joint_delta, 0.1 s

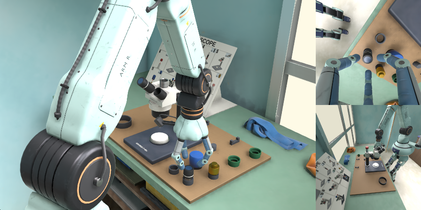R joints 0 25 118 0 29 10, 412 -3 88, 0 0 -100, 98 -20 0, 46, tips 0 -31 146, 27 16 146, -27 15 146. Torso joints 280. Base. Camera -373 -405 701, 75 49 -44, 55 -84 1

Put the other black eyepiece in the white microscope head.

R497519502494484508500t500500500i500500500m500500500 B500500500
